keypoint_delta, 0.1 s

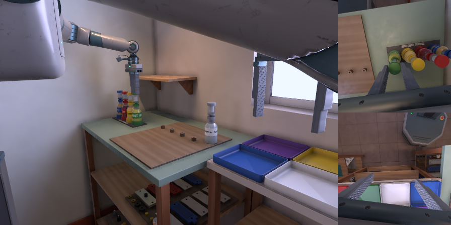R 242 122 441, 0 100 0, -43 0 90, 128. L -207 170 1274, 0 100 0, -61 0 79, 38. Base. Camera 374, -1 23 97, 100 3 0

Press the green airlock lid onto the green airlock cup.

R500500500500500500500500500 L500505499502501497497501504 B500500500
